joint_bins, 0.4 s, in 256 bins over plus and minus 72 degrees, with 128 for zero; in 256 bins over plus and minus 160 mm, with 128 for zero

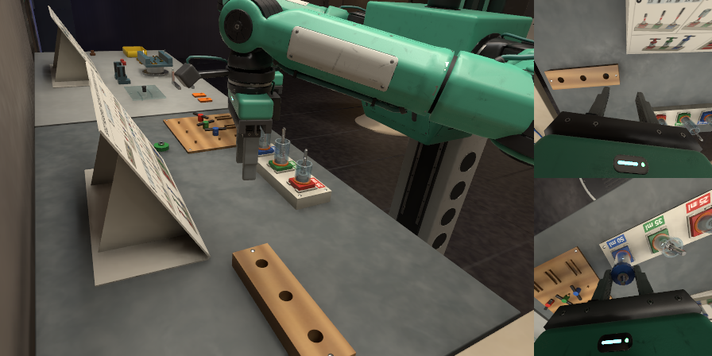R joints 104 46 -101 130 -83 83 97, 425 -162 127, 0 0 -100, 25 97 0, 40. L joints 94 35 -84 88 -87 99 -142, 646 178 185, 0 0 -100, -26 -96 0, 49. Torso joints 580. Base. Camera 888 659 453, -45 -76 -48, -88 47 7

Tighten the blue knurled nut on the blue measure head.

128 128 128 128 128 128 128 120 128 128 128 128 128 128 128 114 128 128 128 128
